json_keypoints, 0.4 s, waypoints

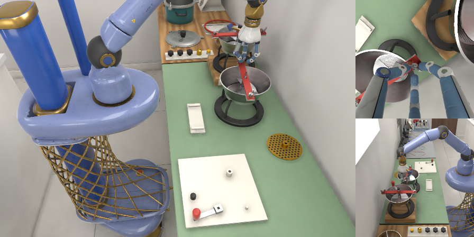R 600 143 192, 0 0 -100, 96 26 0, 21, tips 0 -18 146, 18 8 147, -16 8 146. Base. Camera 234 -757 755, 6 71 -70, 100 -9 -1
{"arm": {"points": [599.9, 142.9, 312.4, 580.0, 137.2, 192.4, 619.6, 148.0, 192.3], "thumb": [0.0, -17.9, 146.5], "index": [18.1, 8.3, 147.0], "middle": [-15.7, 8.5, 146.1]}, "base": [0.0, 0.0, 0.000]}

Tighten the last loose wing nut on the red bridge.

{"arm": {"points": [595.2, 140.0, 312.2, 576.8, 145.7, 192.1, 614.7, 133.6, 192.3], "index": [14.3, 9.4, 146.0], "middle": [-16.0, 8.6, 146.3]}, "base": [0.0, -0.1, 0.000]}
